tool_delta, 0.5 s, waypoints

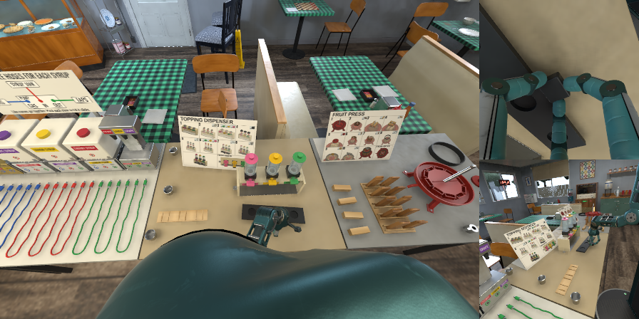R 163 897 244, 0 100 0, -89 0 -45, 29, tips 0 -27 152, 13 8 148, -23 13 152. Base. Head -25 55. Camera 923, 0 82 57, 100 0 0

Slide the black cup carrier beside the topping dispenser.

R471484500500500488485t499517492i495502498m517481489 B500500500
